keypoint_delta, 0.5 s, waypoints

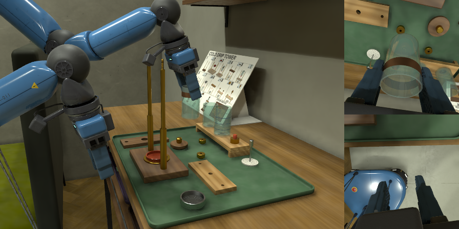R -148 284 561, 19 98 10, 48 0 -88, 40. L 52 172 793, 31 94 12, -35 0 94, 52. Base. Camera 378, 0 29 96, 100 0 0

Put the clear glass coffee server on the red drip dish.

R500500500 L428557464508500490500499508 B500500500
